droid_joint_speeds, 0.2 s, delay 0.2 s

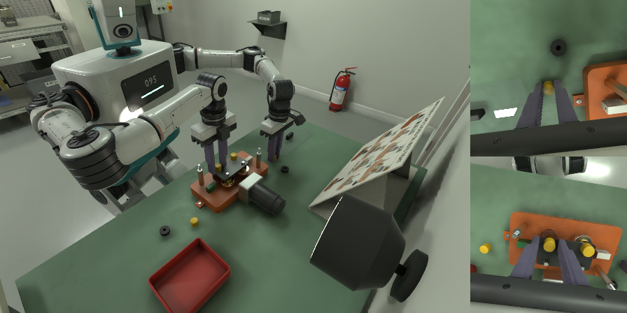R joints 97 22 -87 106 -82 94 -79, 393 -44 83, 0 0 -100, 29 96 0, 36. L joints 88 33 -89 87 -92 90 37, 512 158 14, 0 -1 -100, -29 -96 0, 21. Torso joints 238. Base. Camera 692 -508 575, -35 69 -64, 89 45 -1

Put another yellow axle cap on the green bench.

[0.00, 0.00, 0.00, 0.00, 0.00, 0.00, 0.00, 1.00, 0.00, 0.00, 0.00, 0.00, 0.00, 0.00, 0.00, 0.72, 0.000, 0.000, 0.000, 0.00]
